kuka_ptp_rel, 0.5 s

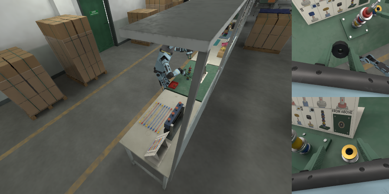R joints 62 55 -79 128 -1 -60 -103, 478 -186 908, 81 20 -55, 23 -97 0, 78. L joints 78 44 -45 122 75 -93 15, 460 156 1084, 30 -37 -88, -77 -63 0, 38. Torso joints 477. Base. Camera 442 -2267 2272, -28 67 -69, 94 32 -7

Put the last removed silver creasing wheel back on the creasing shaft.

R: PTP_REL {A1 -4.42, A2 -0.50, A3 -0.58, A4 -6.80, A5 -6.55, A6 5.70, A7 3.73}
R: GRIP(75.5)
L: GRIP(32.5)
